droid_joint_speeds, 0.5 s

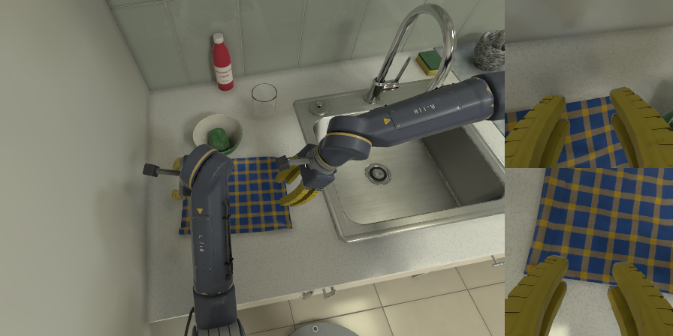R joints 87 29 -108 103 -112 51 -11, 588 -14 59, 14 45 -88, 96 -28 0, 46. L joints 37 4 -17 94 34 -128 -52, 723 232 70, 50 30 -81, 85 -36 39, 46. Camera 319 165 719, 48 -16 -86, -38 -92 -4

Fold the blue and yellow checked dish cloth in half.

[0.00, 0.00, 0.00, 0.00, 0.00, 0.00, 0.00, 0.59, -0.07, -0.16, 0.09, 0.06, -0.03, -0.52, -0.04, 0.59]
